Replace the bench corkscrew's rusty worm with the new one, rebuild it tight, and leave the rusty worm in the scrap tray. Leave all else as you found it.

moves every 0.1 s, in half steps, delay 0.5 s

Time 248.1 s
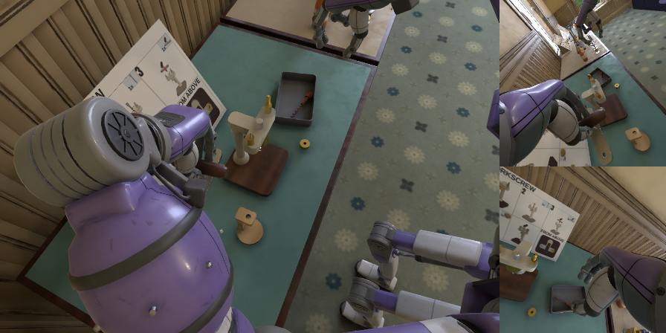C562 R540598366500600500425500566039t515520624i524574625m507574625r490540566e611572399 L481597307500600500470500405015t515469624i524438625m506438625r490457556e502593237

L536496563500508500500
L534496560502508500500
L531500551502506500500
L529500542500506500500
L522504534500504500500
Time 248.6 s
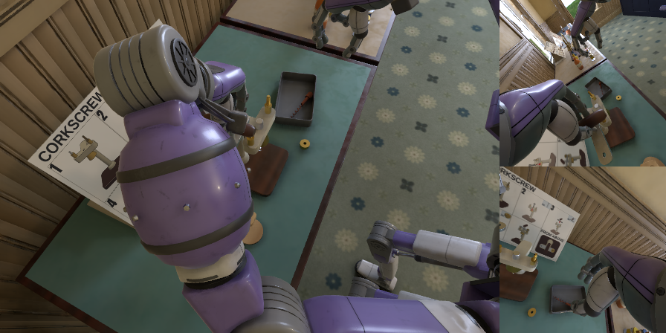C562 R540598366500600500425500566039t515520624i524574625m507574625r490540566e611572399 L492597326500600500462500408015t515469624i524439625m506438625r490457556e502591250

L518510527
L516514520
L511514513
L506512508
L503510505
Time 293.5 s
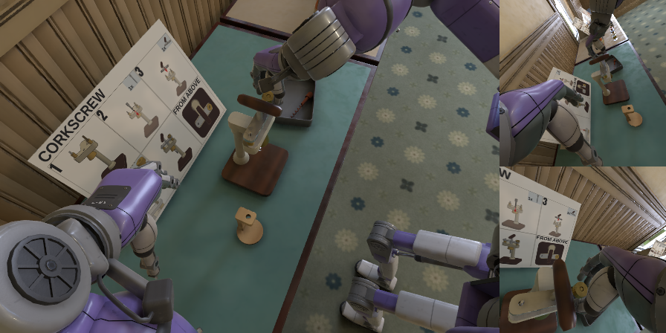C562 R508617353500600500456500590034t514523624i524571625m506571626r490540563e576571380 L468594280500600500495500400096t515512623i524395624m506394625r490460566e506592219

R500496500500418500500e543524533
R500496500500450502500
R500498502500482502500
hold
hold
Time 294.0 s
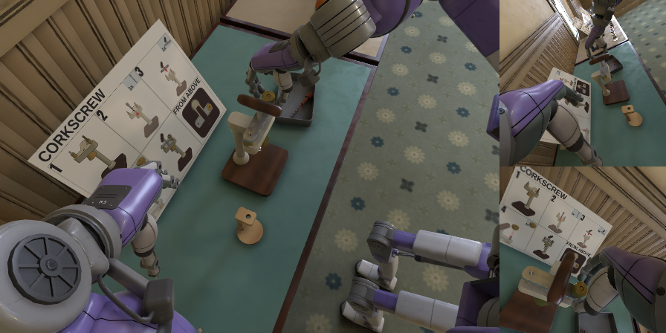C562 R508616353500600500410500544033t515523624i523571625m506571626r490540566e589577392 L468594280500600500495500400096t515512623i524395624m506394625r490460566e506592219

R500500500
hold
hold
hold
hold
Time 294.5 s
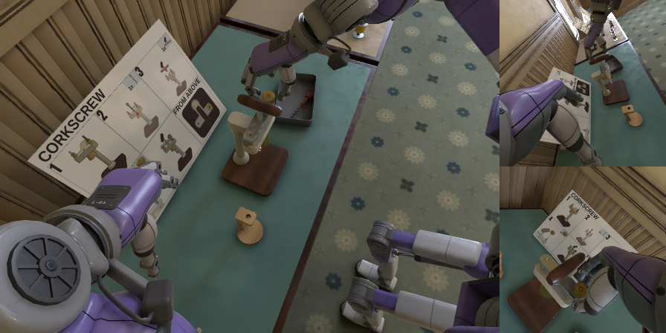C562 R508616353500600501401500515033t515523624i523571625m506571626r490540566e593579394 L468594280500600500495500400096t515512623i524395624m506394625r490460566e505593219

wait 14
Rt500502500i500498500m500497500
Rt500504500i500496500m500495500
Ri500496500m500494500
Rt500504500i500496500m500494499
Rt500503500i500496500m500494499
Rt500503500i500496500m500499500
R500500500500504500500t500499500i501500500
R502500499500536500500t501507498i500497499m500496498r500500499
R502502499498568500500t502515496i499494498m500492497r500500497
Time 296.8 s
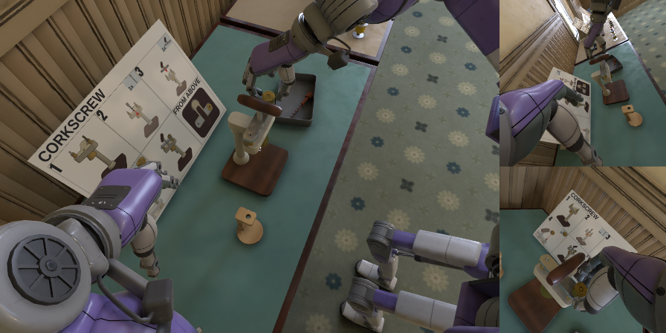C562 R508616353500600500401500515025t515526624i523567625m506566626r490540566e592579394 L468594280500600500495500400096t515512623i524395624m506394625r490460566e505593219

R500502500500584500500t502515496i498492498m500492497
R498502500500588500500t502515496i498491498m500491497r500500497
R498502500500586500500t502517495i498491497m500490496r500500497
R499502498502580499500t502514496i499493498m500493497r500500498e448478446
R500502498502550499500t501505499i500498499m500498499r500500501
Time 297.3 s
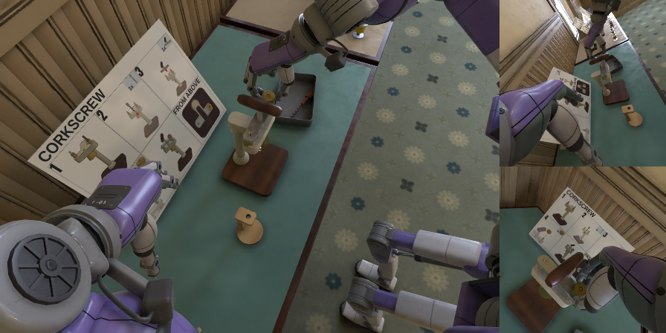C562 R508616353500600500405500532021t515529624i524565625m506564625r490540565e589576392 L468594280500600500495500400096t515512623i524395624m506394625r490460566e505593219

R500502498502520500500t501500500i500501500m500501500r500500502
R500502500500504500500t501499500i500502500m500501500
Rt501498500i500502500m500502500
Rt500498500i500503500m500502500
Rt500495500i500505500m500506500r500500501
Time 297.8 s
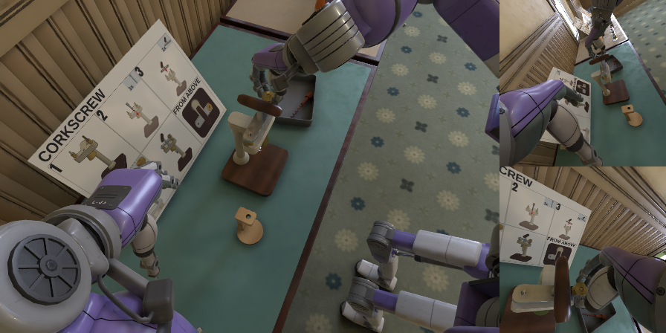C562 R508616353500600500454500589019t514530624i524564625m506564625r490540561e577571380 L468594280500600500495500400096t515512623i524395624m506394625r490460566e506592219

Rr500500502
Rr500500502
Rr500500502
R500500500500494500500
R500500500500464500500
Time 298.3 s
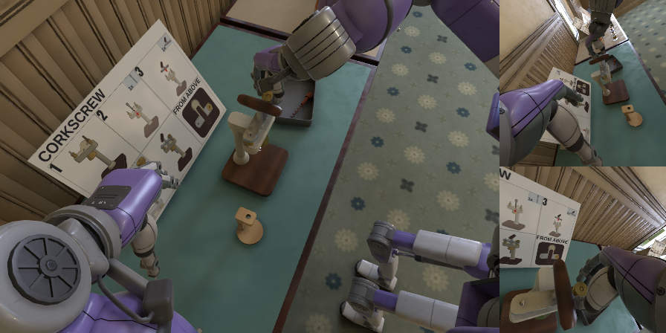C562 R508616353500600500457500590026t515527624i524568625m506567625r490540563e576571379 L468594280500600500495500400096t515512623i524395624m506394625r490460566e506592219

R500500500500432500500
R501500502500416500500
R500498502498414500500
R500498500498412500500
R500498500500418502500
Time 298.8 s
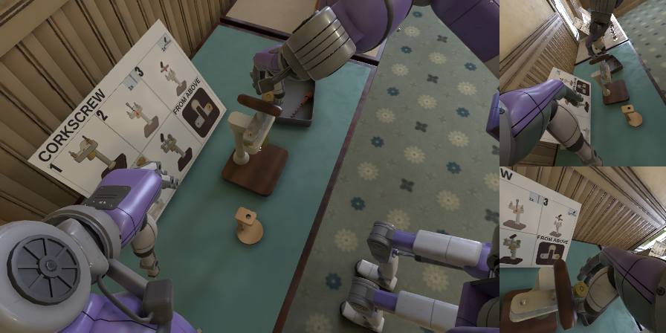C562 R508616352500600500452500588033t514523624i524571625m506571625r490540566e578571381 L468594280500600500495500400096t515512623i524395624m506394625r490460566e506592219

R500498502500448502500
hold
hold
R500500498
hold
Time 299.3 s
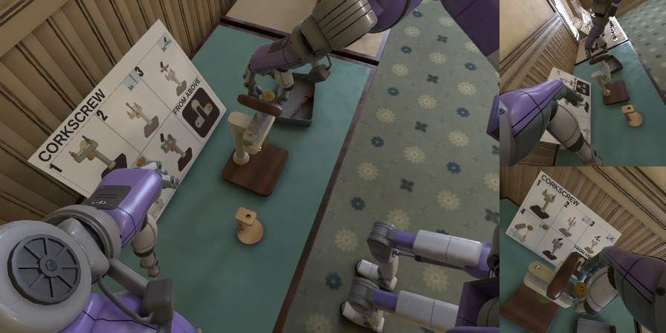C562 R508616352501600500404500529033t514523624i524571625m506571625r490540566e591578394 L468594280500600500495500400096t515512623i524395624m506394625r490460566e506592219

hold
hold
hold
hold
hold
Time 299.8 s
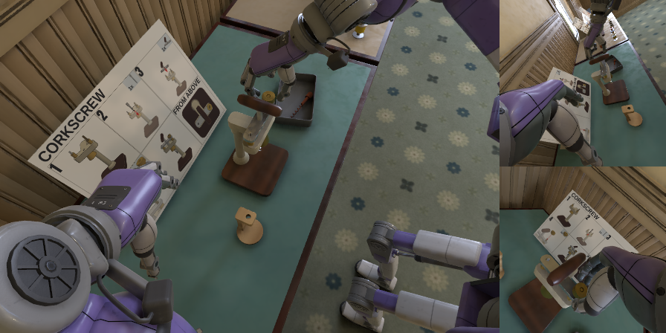C562 R508616353500600500401500515033t514523624i524571625m506571625r490540566e592579394 L468594280500600500495500400096t515512623i524395624m506394625r490460566e506592219

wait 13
Rt501504500i500496500m500495500
hold
Ri500496500m500495500
Rt500503500i500496500m500495500
Ri500496500m500495500
Rt500503501i500496501m500499500
R500500500500516500500t500498500i500496500m500500499
R500500500500550500500t500502500i499499500m500497499e480474481
R500500498500576500500t501511497i499496498m500492498r500501498
R500500500500586500500t501517495i498493497m499490497r500500497
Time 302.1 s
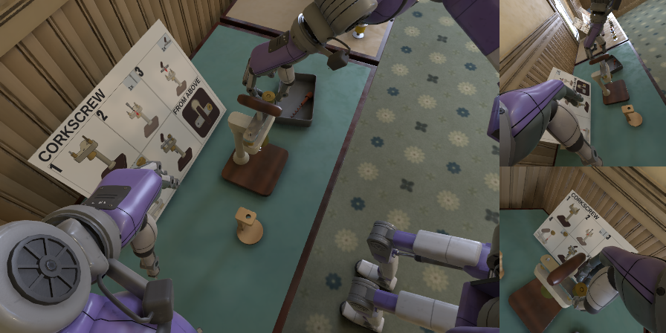C562 R508616353500600500401500515023t515527624i524565625m506565626r490540566e592579394 L468594280500600500495500400096t515512623i524395624m506394625r490460566e506592219

R500500500500586500500t502517495i498491497m499489496r500500497
R500500500502586499500t502518494i498491497m499488495r500500497
R500500500502570499500t501510498i499495499m500494498r500500499
R502500500500536500500t499501500i500499500m501500500r500500501
R502500500500510500500t499499500i500501500m501501500r500500502
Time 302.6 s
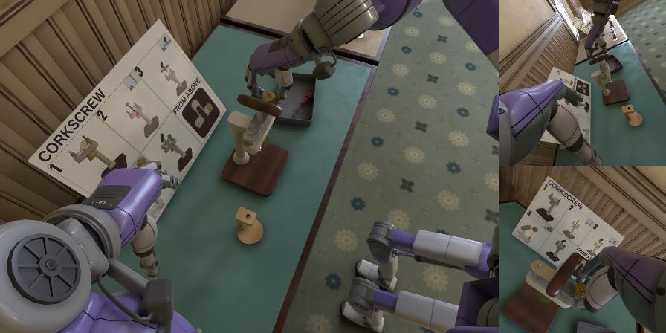C562 R508616352500600500415500553020t515529624i524563625m507565626r490541564e585574388 L468594280500600500495500400096t515512623i524395624m506394625r490460566e506592219

Rt500498500i500502500m500502500
Rt500498500i500502500m500502500
Rt500498500i500502500m500503500
Rt500496500i500506500m500506500r500500501
Rm500505500r500500502
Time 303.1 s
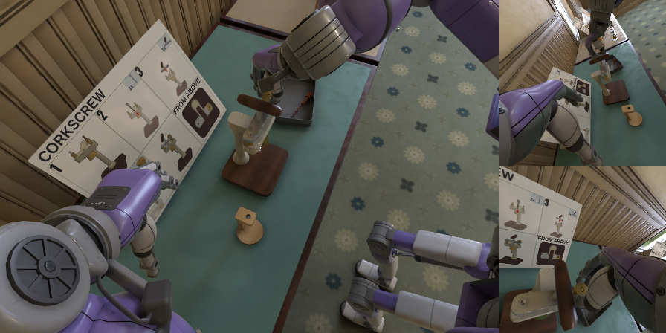C562 R508616353500600500457500590021t515528624i524564626m506565626r490540562e576571379 L468594280500600500495500400096t515512623i524395624m506394625r490460566e506592219

hold
Ri500501500m500500499
R500500500500484500500r500500501
R500500500500448500500
R500500500500422500500
